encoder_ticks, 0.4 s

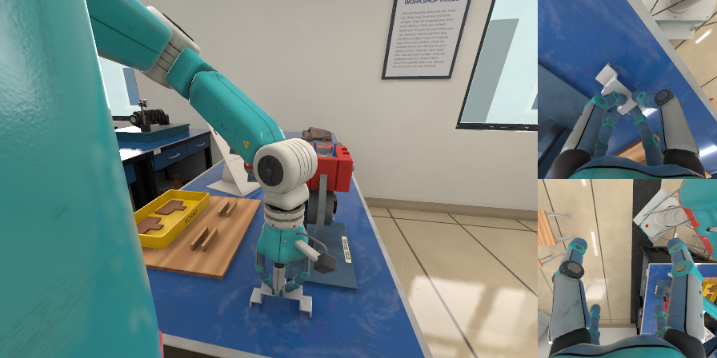R joints 122 62 -69 90 -52 115 155, 366 -206 1383, 0 0 -100, 0 100 0, 126, tips 0 -73 123, 72 0 123, 0 72 123, -72 0 123. L joints 62 72 -97 125 -116 59 -62, 310 316 853, -1 0 -100, -70 -71 1, 24, tips 0 17 121, 10 0 123, 0 -20 121, -11 0 123. Torso joints 525. Base. Head 57 21. Camera 127 78 1159, 51 78 -35, 84 -55 0
3431,2758,1264,3074,1459,3358,3817,126,0,-73,123,72,0,123,0,72,123,-72,0,123,2748,2871,946,3466,727,2717,1339,24,0,17,121,10,0,123,0,-20,121,-11,0,123,525,0,0,2048,2694,2282

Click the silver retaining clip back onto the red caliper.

3431,2758,1264,3075,1459,3358,3817,126,0,-73,123,72,0,123,0,72,123,-72,0,123,2842,2963,1001,3556,861,2791,1301,8,0,-2,111,-18,0,101,0,7,105,19,0,100,525,0,0,2048,2693,2282
